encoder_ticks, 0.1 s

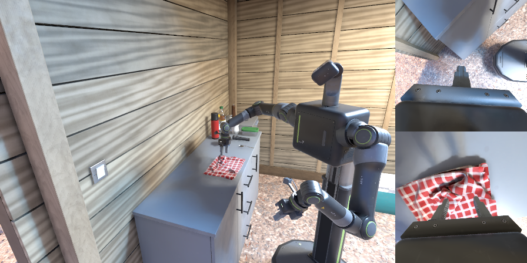R joints -24 82 89 86 -63 52, 318 -629 84, 8 3 -100, -87 -49 -8, 60. L joints 20 18 116 50 -107 -66, 497 176 160, 25 -49 -83, -96 1 -29, 0. Torso joints 802. Camera 1047 769 830, -33 -88 -34, -93 37 -6
1778,2982,3060,3031,1337,2639,60,2280,2250,3363,2613,826,1301,0,802

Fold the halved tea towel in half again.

1881,2905,2962,2979,1216,2595,38,2281,2249,3361,2613,826,1301,0,802
